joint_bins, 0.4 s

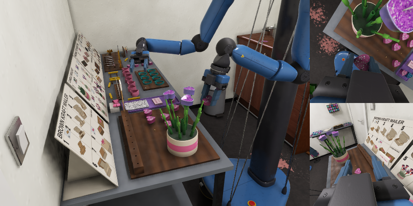R joints 27 18 79 73 -93 -83, 593 -235 260, 42 86 -29, 90 -44 0, 57. L joints -23 -9 126 -6 -102 40, 400 100 189, 28 -2 -96, 30 -95 11, 42. Torso joints 839. Base. Camera 899 829 660, -30 -83 -48, -93 37 -6

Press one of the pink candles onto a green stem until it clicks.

128 128 128 128 128 128 154 163 118 147 161 134 59 87 128 128 128 128
